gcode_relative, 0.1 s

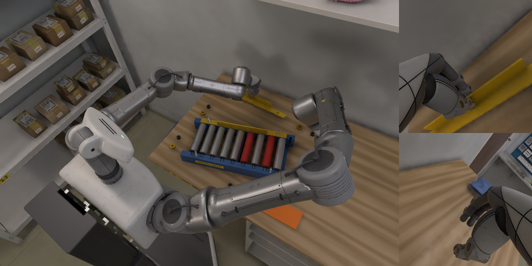R 633 -459 185, 0 0 -100, 33 -95 0, 43, tips 14 21 134, 25 81 135, 7 80 135, -11 44 71. L 831 -29 44, -4 8 -100, -100 3 4, 0, tips 17 -41 134, 25 -55 135, 7 -55 135, -11 -47 60. Base. Camera -41 -505 1103, 41 43 -80, 59 -80 -12

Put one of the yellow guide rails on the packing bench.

T1 G91 G1 X0.0 Y0.0 Z0.0 A0.0 B0.0 C0.0 S42.8
T2 G91 G1 X0.0 Y0.1 Z-2.0
T2 M100 (middle) 0.6 -1.4 0.8
